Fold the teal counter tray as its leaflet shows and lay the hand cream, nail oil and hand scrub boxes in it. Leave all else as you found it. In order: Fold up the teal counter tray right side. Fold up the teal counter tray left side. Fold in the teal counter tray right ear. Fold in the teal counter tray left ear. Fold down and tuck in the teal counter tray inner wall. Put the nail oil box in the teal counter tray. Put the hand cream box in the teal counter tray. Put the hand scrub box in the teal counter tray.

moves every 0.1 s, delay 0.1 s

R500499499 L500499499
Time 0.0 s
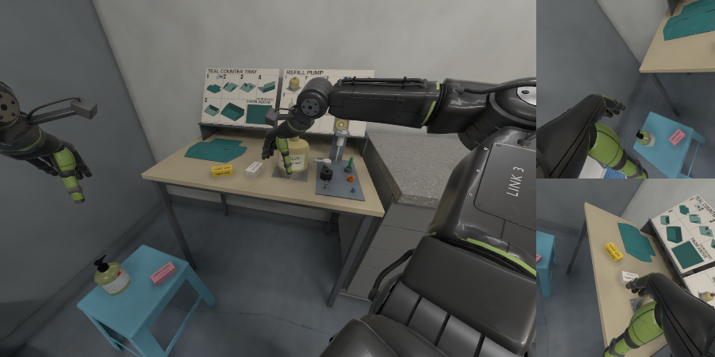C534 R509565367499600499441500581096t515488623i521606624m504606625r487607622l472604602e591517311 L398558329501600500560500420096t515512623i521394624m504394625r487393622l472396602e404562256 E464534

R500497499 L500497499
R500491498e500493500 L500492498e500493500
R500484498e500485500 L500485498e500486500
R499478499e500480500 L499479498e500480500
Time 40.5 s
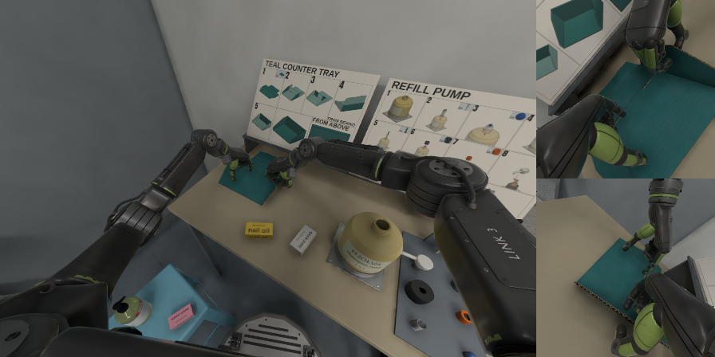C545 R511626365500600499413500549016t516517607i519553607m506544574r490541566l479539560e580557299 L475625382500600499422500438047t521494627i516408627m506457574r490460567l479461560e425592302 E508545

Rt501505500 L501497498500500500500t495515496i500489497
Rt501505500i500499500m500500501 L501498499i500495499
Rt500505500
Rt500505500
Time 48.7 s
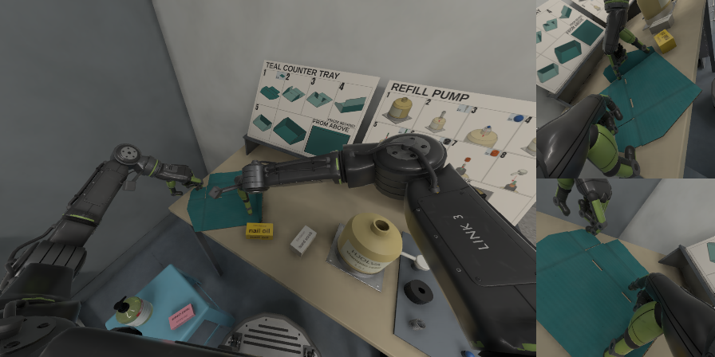C545 R482625347500600500461500592072t515488623i515606624m507543574r490541566l478539560e561548303 L431625355512599502404512475029t516484607i516423607m506456574r490460567l478461560e394592278 E508545

L501498498
hold
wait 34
R501509495501496500500e505513500 L501514488500496500500
R501520492501492501500 L502527478500492500500
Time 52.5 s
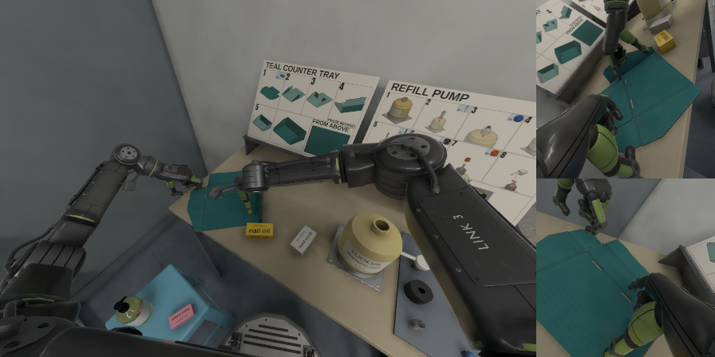C545 R482625347500600500460500592072t515488623i515606624m507543574r490541566l478539560e561548303 L431625355512599502404512475029t516484607i516423607m506456574r490460567l478461560e394592278 E508545

R501524494500494501500e503527500 L503522482500494500500
R500520497e500525499 L504509494
R501515498e499518499 L509503501
L512501503
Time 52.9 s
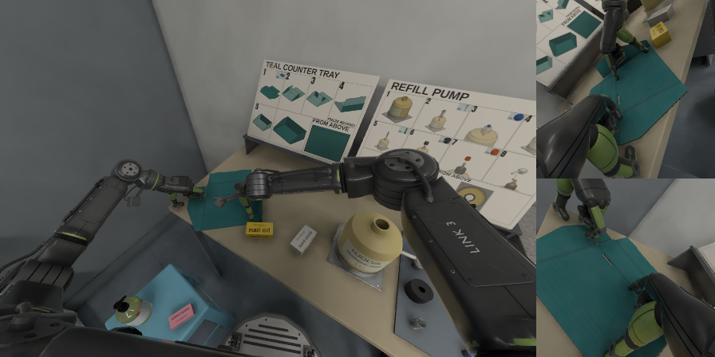C545 R481631346499600501453499588074t514485622i514606623m507543574r490541566l478539560e563556304 L432633349512599503406512468029t516484607i516423607m506456575r490460567l478461560e391596270 E508545

Rt502503501i502500500 L511500502
Rt503504501 L509499502
Rt503505502i503500501 L508496501
Rt504506502 L507493501
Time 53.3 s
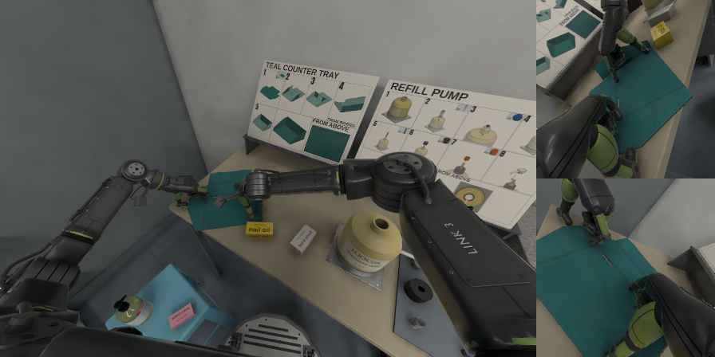C545 R481631346499600501454499589075t513485622i513605623m507543574r490541566l478539560e563557304 L435633351512599503406512468032t516486608i516423607m506456575r490460567l478461560e393597272 E508545

Ri504500501 L507491501t500496498
Rt505507502i505500500 L507491501t500495497
Rt505508503 L507493501
L507495501t501494496
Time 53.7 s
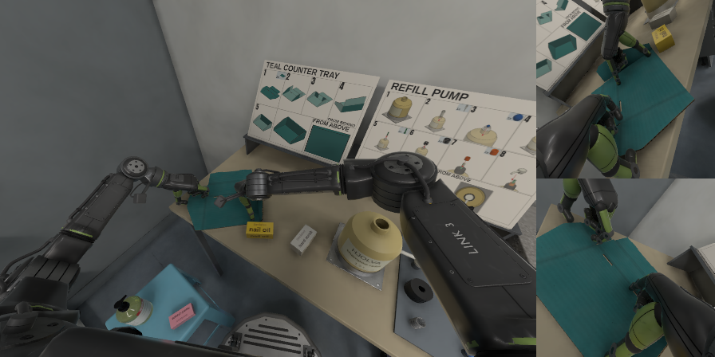C545 R481631346499600501454499589075t513485622i514605624m507543574r490541566l478539560e564557304 L436630351511599503406512468033t515487609i516423607m506456575r490460567l478461560e393596273 E508545

Rt505509503i504501500 Lt501493496
Rt505510503 L506498501
Lt501494496
Rt505511504i505502500 L507499501t502494496
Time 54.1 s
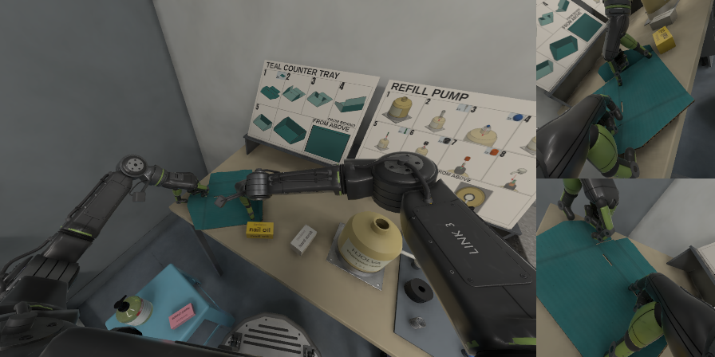C545 R482631346499600501454499589074t514485622i515604624m507543574r490541566l478539560e564557304 L436629351511599503406512468031t515485608i516423607m506456575r490460567l478461560e393595273 E508545

Rt505512504 Lt502494496
hold
Rt506512504i505501500
L509499501t501495496
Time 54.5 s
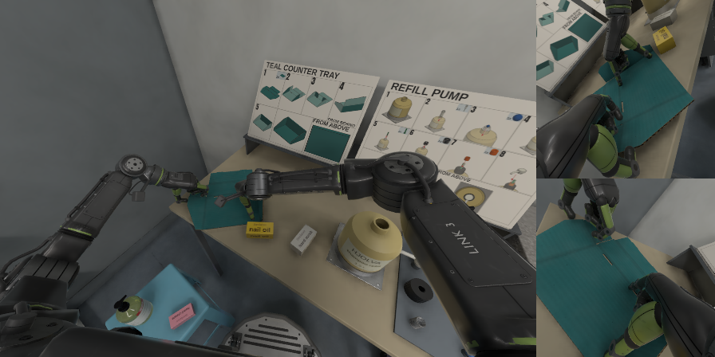C545 R482631346499600501454499589074t514486622i515606624m507543574r490541566l478539560e564557304 L436629351511599503406512468030t516484607i516423607m506456575r490460567l478461560e393595273 E508545

Rt506512504 L510496501500499497500
L512493501501499495500
Rt506513504 L512492501502500494500
L514492501501500494500t502497497
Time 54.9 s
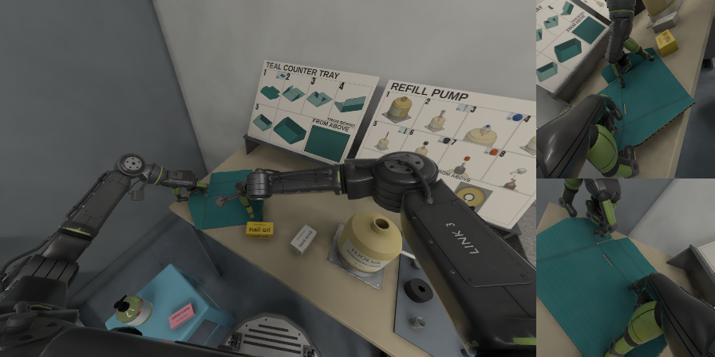C545 R482631346499600501454499589073t515486622i515606624m507543574r490541566l478539560e564557304 L437627351513599504406514468028t515483606i516423607m506456575r490460567l478461560e393595273 E508545

Rt506513504 L516493502500500495500
Rt506513504 L518495502t502499498
Rt506514504 L519496502499500500500t502500498
L521497502499500502500t502502499
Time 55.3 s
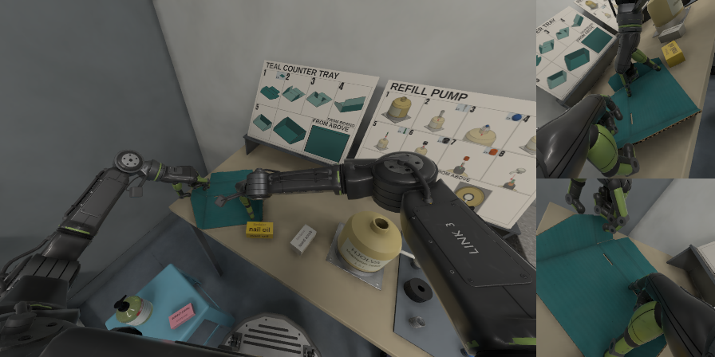C545 R482631347499600500454499589073t515487623i515606623m507543574r490541566l478539560e563557304 L440621352519598506407520468025t516480605i516423607m506456575r490460567l478461560e393595274 E508545

L522499503498500503500t502504500
Ri505500501 L524501503t501505500
Ri504499501 L524503503t501506500
Rt505514504 L523506503500500498500t501506500
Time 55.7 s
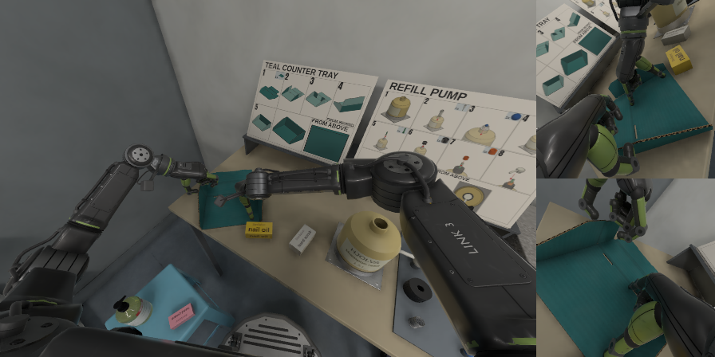C545 R481631346499600500454500589073t516487623i516607623m507543574r490541566l478539560e563556304 L448618353516599505407516468026t516480605i516423607m506456575r490460567l478461560e395595278 E508545

L521509502501500497500t501506500
L517512502500500497500t501506500
Ri503498501 L512513501
Ri503497501 L507511501500500498500t502506500
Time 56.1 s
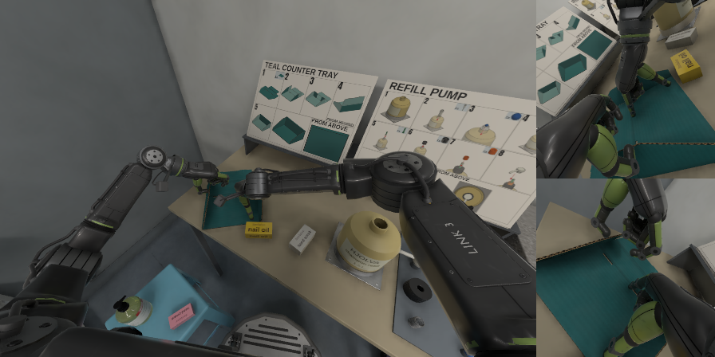C545 R481631346499600500454500589073t516487623i516607623m507543574r490541566l478539560e562556304 L457620354518598506407519468028t516482606i516423607m506456575r490460567l478461560e399598280 E508545

hold
Rt505515504
Lt500502499
Ri503496502 Lt500501499
hold
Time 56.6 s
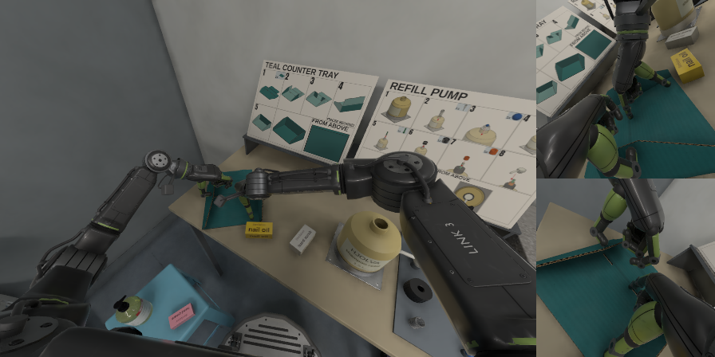C545 R481631346499600500454500589073t515487623i516607623m507543574r490541566l478539560e562556304 L459622354520598506408521468032t517486607i516423607m506456575r490460567l478461560e400599280 E508545

Lt499500498
Rt505515504i503495502 Lt499501500i500498502
R500502498t501516502i500487503 L494495500499500502500t499508510i499490515
R500481498t500514502i500487502 L485486499498500505500t498519516i499477517
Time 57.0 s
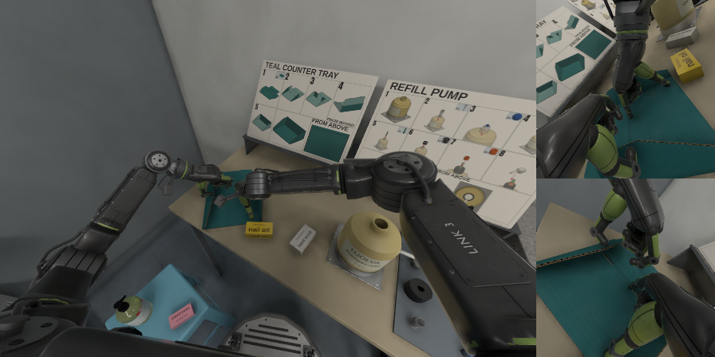C545 R481631346499600500454500589072t515488623i515607623m507543574r490541566l478539560e562556304 L459622354520598506407520468033t516486608i516421609m506456575r490460567l478461560e400599280 E508545

R506465504499499503500t500507501i500490502 L484479498498500506500t497528511i500479511
R517457513498498506500t499502500i499496500 L491477497498500506500t497520503
R526459518496498508500t500509501i500491501l501500499e530481495 L500482495498496505500t501508500i501495499
R529463522495497509500t501527500i501474500m500500497r500500497l501500498 L505492493499489503500i500497499
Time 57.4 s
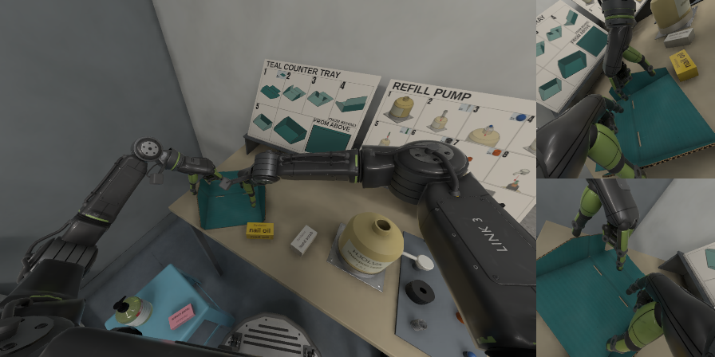C545 R485619347496600498452500588055t515499625i515594626m507543574r490541566l478539560e570550302 L453615353512599503406513468071t514513622i515397625m506456575r490460567l478461560e398594281 E508545

R532472524495497509500t500504500i500495500m500501500r500499500l501500500 L506500492499484502500t501498501
R536484524495497509500t501514498i501487498m500500498r500500498l500500499 L506502492499482501500
R540496524495497509500t499485499i499516499m500500502r500500502l500500501 L505502492499482501500
R541505523496497508500 L505503491499483501500
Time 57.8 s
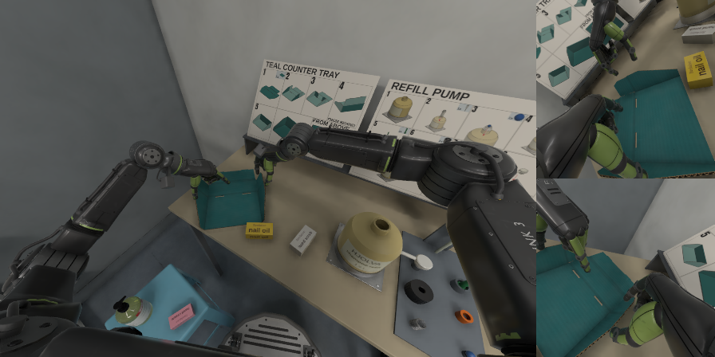C545 R500607359481598488448500586028t516517625i516576626m507543572r490540564l479539558e582549300 L455614349508600503417508445072t515512623i515394624m506456575r490460567l478461560e395594277 E508545

R529520516497498506500 L505504492498483501500
R510536507 L505505492498483501500
R499533502e492517501 L503506492499483501500
R497514499 L502507493499483501500
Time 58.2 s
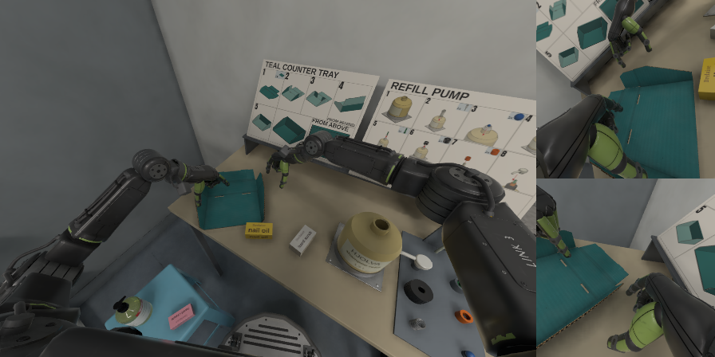C545 R508618365474595484446500584051t515502625i515592626m507543574r490540566l479539559e586560298 L456616346505600502434505425072t515512623i515394624m506456575r490460567l478461560e393595273 E508545

R499501499 L501506493499482502500
L501507493499482502500
L501507493499483501500
L500508494498483501500
